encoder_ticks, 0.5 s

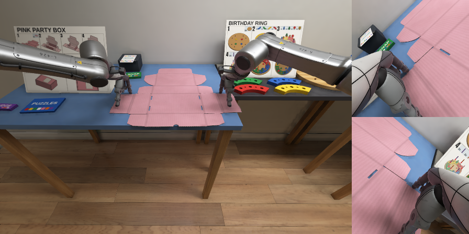R joints 79 60 -66 84 -108 70 -137, 715 -223 819, -10 0 -100, 100 0 -10, 73, tips 9 -10 133, 17 112 134, 7 47 80, -11 43 72. L joints 105 64 -113 106 76 -42 63, 715 233 819, -10 1 -100, -98 16 10, 72, tips 9 10 133, 17 -109 135, 7 -47 81, -11 -43 72. Torso joints 500. Base. Head 0 41. Camera 140 0 1206, 75 0 -66, 0 -100 0
2945,2730,1298,3000,822,2849,487,73,9,-10,133,17,112,134,7,47,80,-11,43,72,3247,2774,763,3252,2913,1565,2765,72,9,10,133,17,-109,135,7,-47,81,-11,-43,72,500,0,0,2048,2047,2518

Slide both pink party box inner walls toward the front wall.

2936,2775,1300,3103,819,2865,546,72,9,-9,134,17,111,135,7,47,80,-11,44,72,3251,2820,765,3342,2863,1542,2821,74,9,10,133,16,-114,134,7,-47,81,-11,-43,72,500,0,0,2048,2048,2518
